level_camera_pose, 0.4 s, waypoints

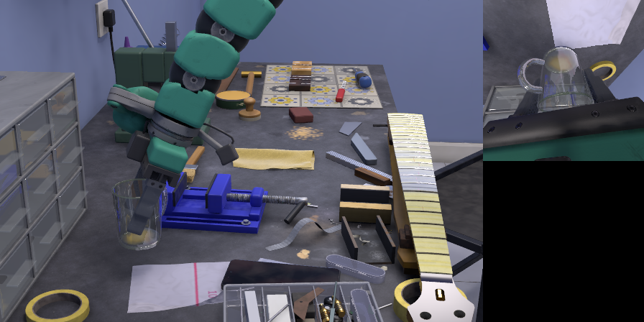R -151 438 918, -42 90 -9, 20 0 -98, 67. Camera 527, 0 37 93, 100 1 0
R462609480458590491520500402067

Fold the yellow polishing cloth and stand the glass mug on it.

R462604479458590491520499402054
